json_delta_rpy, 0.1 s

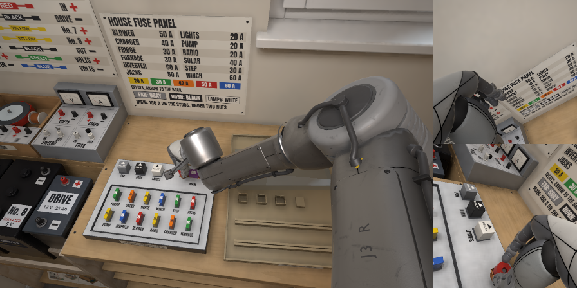R 695 -55 71, -2 0 -100, 82 57 -1, 6, tips 17 40 134, 17 78 135, 7 48 73, -11 45 65. L 688 70 619, 0 0 -100, -100 0 0, 104, tips 9 10 133, 25 -112 135, 7 -113 135, -11 -113 131. Base. Camera 257 -187 711, 65 4 -76, 2 -100 -3

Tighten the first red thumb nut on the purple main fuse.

{"right": {"position": {"x": 0.4, "y": 1.2, "z": -0.4}, "rotation": {"roll": 0.1, "pitch": 0.2, "yaw": -6.0}, "grip": 0.00}}
